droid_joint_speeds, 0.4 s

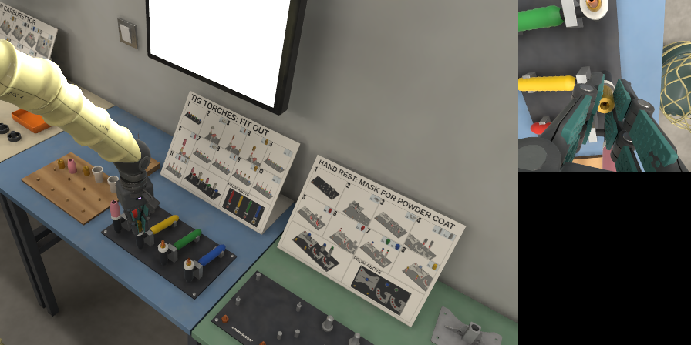R joints 162 14 -8 126 -16 -35 114, 564 -338 115, 0 2 -100, -92 39 0, 14. Torso joints 552. Base. Camera 21 -1010 1026, 66 39 -64, 57 -81 10

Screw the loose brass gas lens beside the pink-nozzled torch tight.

[-0.05, -0.29, -0.18, 0.01, 0.62, 0.07, 0.74, 1.00, 0.000, 0.000, 0.000, 0.000]
